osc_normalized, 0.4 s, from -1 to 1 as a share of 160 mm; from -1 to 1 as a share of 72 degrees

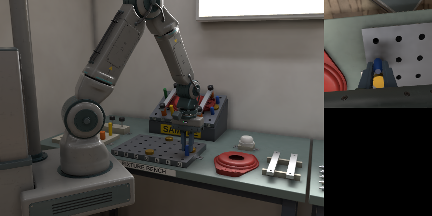R 453 55 50, 0 0 -100, -61 79 0, 16. Base. Camera -140 -925 455, 44 87 -22, 90 -45 0

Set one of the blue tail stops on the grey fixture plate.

[0.000, 0.000, -0.009, 0.000, 0.000, 0.000, 0.37, 0.000, 0.000, 0.000]
